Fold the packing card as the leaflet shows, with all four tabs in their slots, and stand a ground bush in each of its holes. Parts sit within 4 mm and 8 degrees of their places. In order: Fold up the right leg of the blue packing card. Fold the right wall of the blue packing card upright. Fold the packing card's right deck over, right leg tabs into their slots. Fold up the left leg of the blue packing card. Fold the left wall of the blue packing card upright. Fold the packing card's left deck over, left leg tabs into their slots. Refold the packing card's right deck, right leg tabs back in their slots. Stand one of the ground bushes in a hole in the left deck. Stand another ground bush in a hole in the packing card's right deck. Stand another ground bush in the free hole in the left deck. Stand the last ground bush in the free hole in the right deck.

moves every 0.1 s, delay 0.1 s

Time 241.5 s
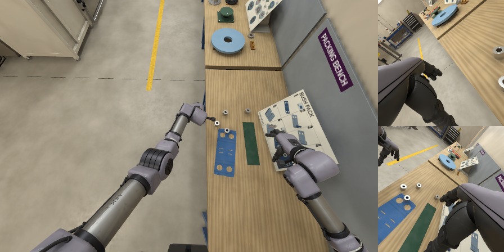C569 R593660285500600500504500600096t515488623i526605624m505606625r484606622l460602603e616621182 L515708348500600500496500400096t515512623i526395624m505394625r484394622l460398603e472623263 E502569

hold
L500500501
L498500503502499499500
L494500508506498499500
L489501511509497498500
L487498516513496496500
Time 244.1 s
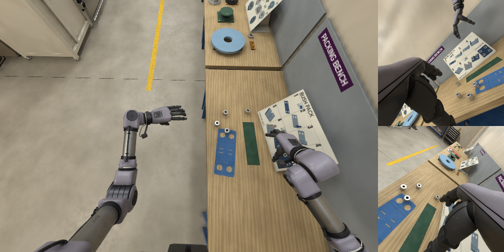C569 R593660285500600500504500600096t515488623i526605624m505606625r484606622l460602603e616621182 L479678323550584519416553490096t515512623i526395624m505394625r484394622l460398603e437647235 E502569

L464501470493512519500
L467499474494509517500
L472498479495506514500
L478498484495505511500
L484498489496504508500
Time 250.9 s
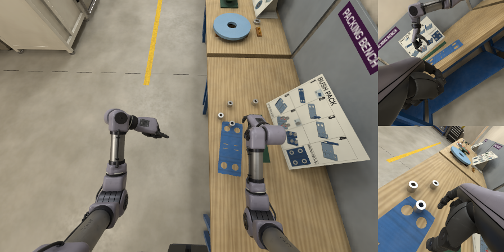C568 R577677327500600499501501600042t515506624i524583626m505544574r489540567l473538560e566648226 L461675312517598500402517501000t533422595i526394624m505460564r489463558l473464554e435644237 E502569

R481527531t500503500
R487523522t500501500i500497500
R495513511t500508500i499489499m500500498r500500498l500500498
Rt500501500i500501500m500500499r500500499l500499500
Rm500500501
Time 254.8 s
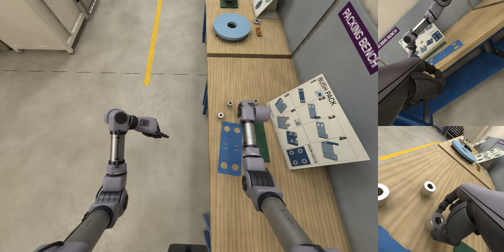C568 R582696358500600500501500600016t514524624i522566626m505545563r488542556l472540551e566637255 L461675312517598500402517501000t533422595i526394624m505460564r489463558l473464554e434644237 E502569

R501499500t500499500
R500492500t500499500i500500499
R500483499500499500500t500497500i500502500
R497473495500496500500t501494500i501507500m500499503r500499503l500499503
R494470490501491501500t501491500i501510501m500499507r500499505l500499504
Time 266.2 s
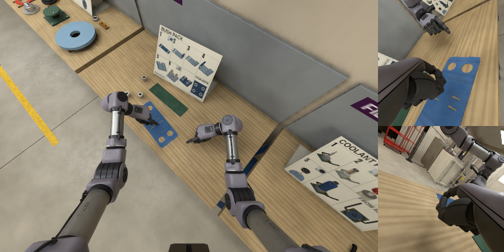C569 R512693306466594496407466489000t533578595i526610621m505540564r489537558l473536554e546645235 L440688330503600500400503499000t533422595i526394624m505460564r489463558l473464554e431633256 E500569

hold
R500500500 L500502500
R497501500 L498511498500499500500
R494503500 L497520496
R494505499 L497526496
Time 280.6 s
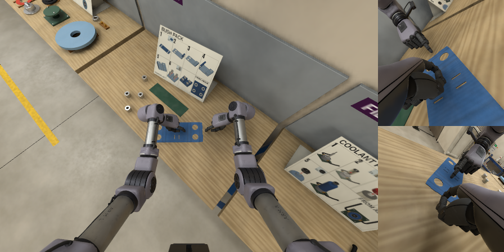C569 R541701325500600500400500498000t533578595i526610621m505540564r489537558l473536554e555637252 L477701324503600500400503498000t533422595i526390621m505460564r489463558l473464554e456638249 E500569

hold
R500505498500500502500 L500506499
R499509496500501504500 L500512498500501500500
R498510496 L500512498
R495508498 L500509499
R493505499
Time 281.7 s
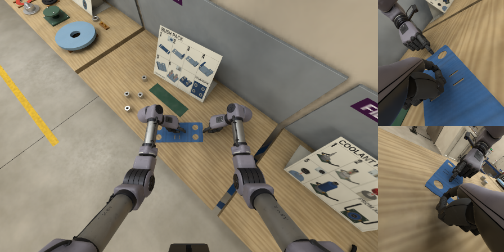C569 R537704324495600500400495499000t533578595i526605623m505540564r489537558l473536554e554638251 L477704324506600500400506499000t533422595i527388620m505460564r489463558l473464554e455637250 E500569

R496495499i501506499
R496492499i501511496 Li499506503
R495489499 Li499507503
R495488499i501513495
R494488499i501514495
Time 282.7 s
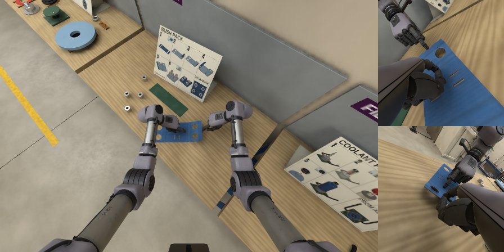C569 R534694324497600500400497499000t533578595i526604623m505540564r489537558l473536554e551639249 L478704324506600500400506499000t533422595i527389621m505460564r489463558l473464554e455637250 E500569

R492497499i501513495 Li499508503
Ri501507497
R504497499i501506497 L500504497
R509497499i500502499 L500502497i499510503
R515502499500500502500i500498501 L501500497
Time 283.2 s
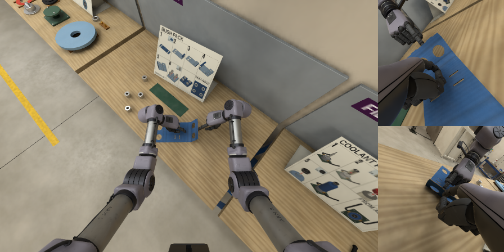C569 R532692324497600500400497499000t533578595i528621617m505540564r489537558l473536554e550639249 L478704324506600500400506499000t533422595i527388621m505460564r489463558l473464554e455637250 E500569

R517508499500500504500i500497501 L501497497i499509503
R517515500500500507500i500496501 L502493498500500500500
R513520500500500509500i499493503 L504489499500500497500i500503501
R508522501500500510500i499493503 L510487500500500493500i500496499
R503521500500500511500 L518490500500500490500i501493498
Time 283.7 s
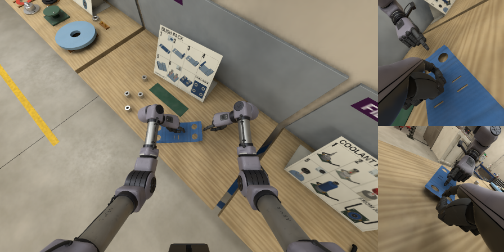C569 R540697324487599499401487499000t533578595i527616618m505540564r489537558l473536554e559638251 L479700324507600500400507499000t533422595i526398624m505460564r489463558l473464554e456638249 E500569

R499520500500500512500i500497501 L526496501500500489500i501493498
R496516500501500511500 L528502501500500489500
R496509500501500507500 L518503501500500493500
L506501500
hold
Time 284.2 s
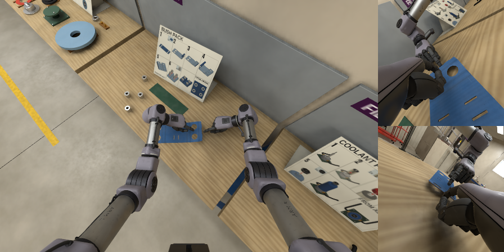C569 R538706324469595500405469499000t533578595i526610621m505540564r489537558l473536554e564634257 L491699324524597500403524499000t533422595i526390622m505460564r489463558l473464554e457637250 E500569

hold
hold
hold
R495504501500499502500 L499506500500499500500
R490507502500498503500 L498511499500498500500
R489506502500499502500 L498511499
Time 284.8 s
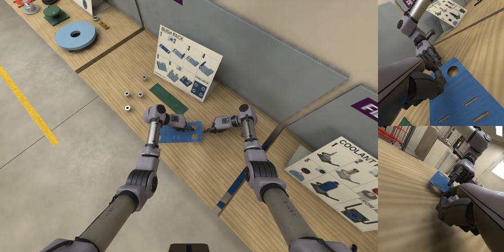C569 R537707324468595500405468498000t533578595i526610621m505540564r489537558l473536554e564633258 L491700324524597500403524498000t533422595i526390622m505460564r489463558l473464554e458637250 E500569

R490504501 L499510499
R494503499 L500510500
R498501500500500500500 L500510500
L500508500
L500508499
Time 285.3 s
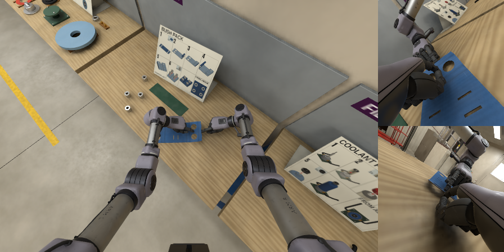C569 R533709325466594499406466497000t533578595i526610621m505540564r489537558l473536554e562630262 L491705324524597501403524497000t533422595i526390621m505460564r489463558l473464554e457637251 E500569

L500509499
R500500500i500501500 L501510499
R498497500500500498500 L502509499i500504502
R496494500500500496500 L501508498i499506502
R494493499500500494500 L501506498
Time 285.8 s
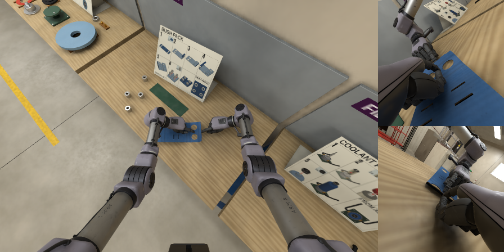C569 R533708325467594499406467497000t533578595i526608622m505540564r489537558l473536554e561631261 L491708324526597501404526497000t533422595i527386620m505460564r489463558l473464554e456636253 E500569

R494492500500500493500i500504499 Li499507502
R493492500500500493500
R493493500500500494500
R494495500i501505498
hold
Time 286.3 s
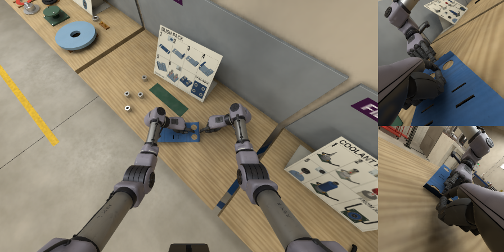C569 R531705325478598499402478497000t533578595i526606623m505540564r489537558l473536554e557636255 L491708324526596501404526497000t533422595i527387619m505460564r489463558l473464554e455636253 E500569

R502501500500500501500 Li499507503
R506504500500500504500i501507497
R508506500500500506500i501508497 Li499508504
R508505500500501506500i501509496
R503502500500501504500 Li499510504
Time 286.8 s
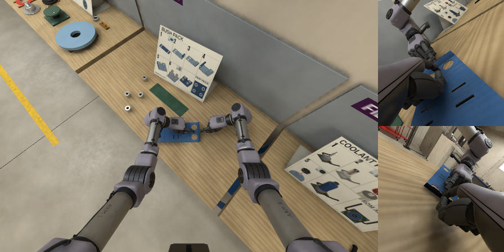C569 R533706325474597499403474497000t533578595i526609622m505540564r489537558l473536554e559634257 L491708324526596501404526497000t533422595i527386620m505460564r489463558l473464554e455636253 E500569

R500499499 Li499512504
R497496499500500498500
R496494499500500496500 Li499512504
R494494499500500495500i500503499 Li499512504
R494494499500500494500i500503499
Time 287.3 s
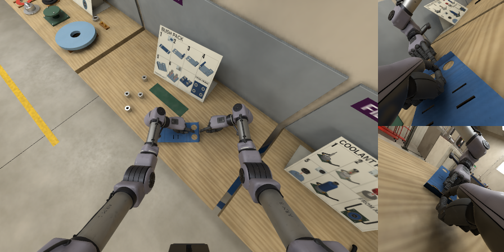C569 R533705325474597500403474497000t533578595i527612620m505540564r489537558l473536554e559635256 L491707324527596501404527497000t533422595i527388620m505460564r489463558l473464554e455636253 E500569

R494495499500500494500i500503499
R494497499500500495500 Li499512504
R494499499500500496500
R494500500500500496500 Li499513505
R495501499
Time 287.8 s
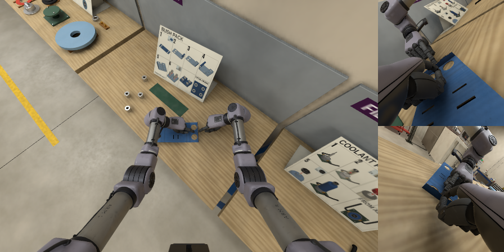C569 R531703325483599500401483497000t533578595i526610621m505540564r489537558l473536554e554637253 L491707324527596501404527497000t533422595i527389621m505460564r489463558l473464554e455636253 E500569

R496502499
R497502499499500499500 Li499511504
hold
hold
hold
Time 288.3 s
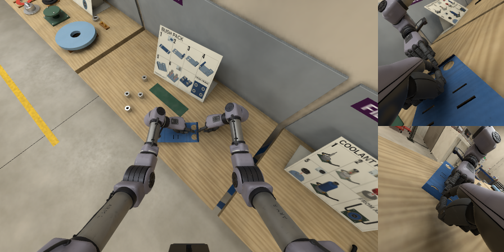C569 R530703325486599499401486497000t533578595i527611621m505540564r489537558l473536554e553637253 L491707324527596501404527498000t533422595i527389621m505460564r489463558l473464554e455636253 E500569

R499503499i500503499
R499505498 Li499511503
R500507498
R500507498
R500506498 Li499513503
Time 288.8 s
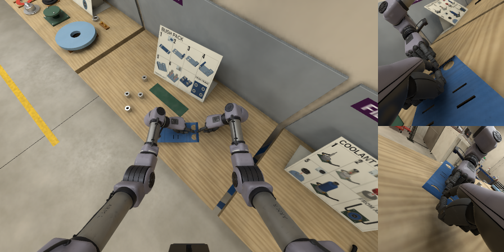C569 R529704325486599499401486497000t533578595i527613620m505540564r489537558l473536554e553636253 L491707324527596501404527498000t533422595i527389621m505460564r489463558l473464554e455636253 E500569

R500505498i500498501 Li499514504
Ri500497501
Ri500496501
Ri500495502
hold
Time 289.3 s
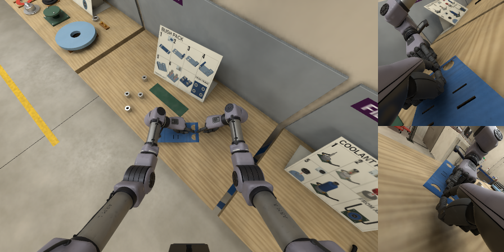C569 R529705325485599499401485497000t533578595i527615619m505540564r489537558l473536554e553636254 L491707324527596501404527498000t533422595i527389621m505460564r489463558l473464554e455636253 E500569

L498504498i499514504
Ri499494502 L498501498
R500502499i499493503 L499498498
R500501499i499492503 L498496498
R500500499i499492503 L498493498i499511503
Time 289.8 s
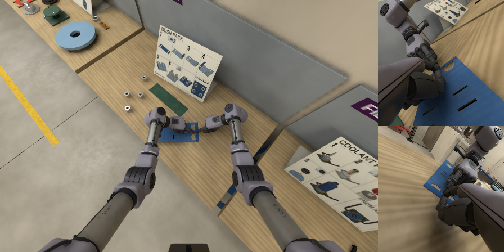C569 R529705325485599499401485497000t533578595i527614620m505540564r489537558l473536554e553636254 L491706324526597501403526497000t533422595i526393622m505460564r489463558l473464554e456636252 E500569

R501500499i499491503 L498491499i499508502
R501497499 L496489499i500499500
R502493499 L493489499500500500500i501491498
R502490499 L489494499500500497500i501489497
R502487500i500501500 L487500500500500495500i501490497
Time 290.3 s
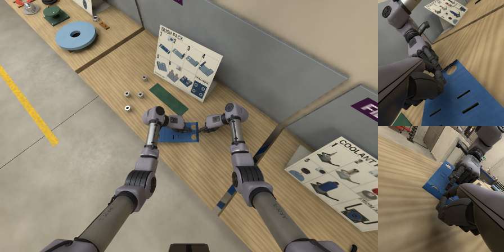C569 R530703325486599499401486497000t533578595i526605623m505540564r489537558l473536554e553637253 L489701323524597501403524497000t533422595i525400624m505460564r489463558l473464554e456638249 E500569

R502483498i500505499 L486506501500500493500
R504481496i501505498 L488509501500500493500
R509487494500500503500 L492510500500500496500
R516496492500500506500 L497509499
R520509491500500508500i500501500 L500505499
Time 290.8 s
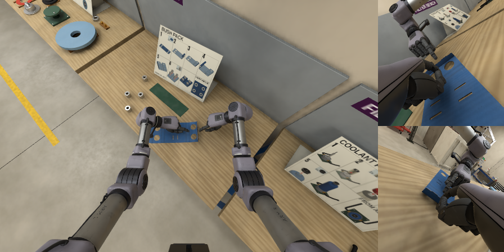C569 R532695323485599500401485497000t533578595i526609621m505540564r489537558l473536554e555639249 L483704323534594501406534497000t533422595i526390621m505460564r489463558l473464554e448637252 E500569

R518520490499500509500 L500502500
R509524490499500509500
R501523492500500508500
R495518494500500506500
R492512496500500504500
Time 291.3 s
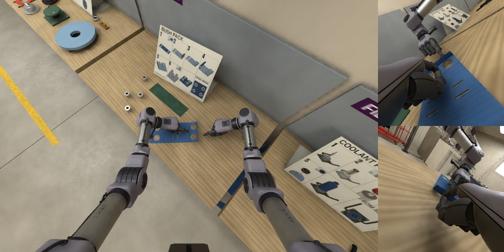C569 R537704318470595499405470497000t533578595i526610621m505540564r489537558l473536554e564639248 L483705323534594501406534497000t533422595i526390621m505460564r489463558l473464554e448637252 E500569

R494506499
R498502500500500501500
hold
hold
R493501500500500501500 L497505500
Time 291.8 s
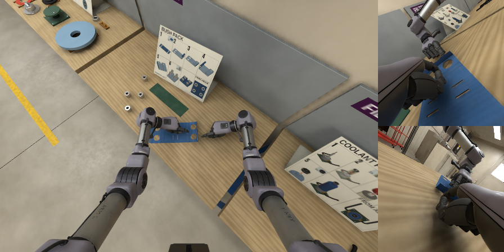C569 R535707317466594499406466497000t533578595i526610621m505540564r489537558l473536554e564639249 L483705323534594501406534497000t533422595i526390621m505460564r489463558l473464554e448637252 E500569

R487503499500500502500 L495509500
R487503499 L495511500
R492503500 L498509500
R493502500500500501500 L500507500
R491501500500500502500 L501507500
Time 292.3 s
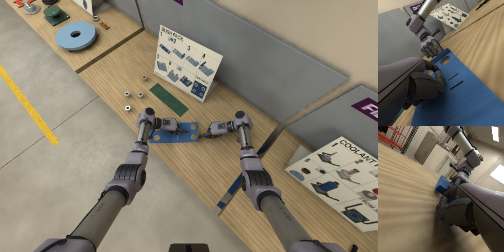C569 R531708317464593499407464497000t533578595i526610621m505540564r489537558l473536554e561639250 L482709324534594501406535497000t533422595i527387620m505460564r489463558l473464554e447635255 E500569

R491499499 L501506499
R491497499 Lt500502501i499506502
R491495499
R490494500 Lt500503502i499507503
R488495499i500502499 Li499506503
